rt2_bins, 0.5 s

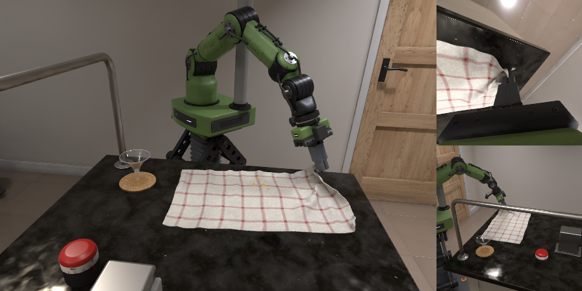R 24 596 954, -11 44 -89, -96 18 21, 2. Camera 683 976 1340, -55 -72 -42, -79 61 1

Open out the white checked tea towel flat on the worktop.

0 162 107 174 105 125 65 246
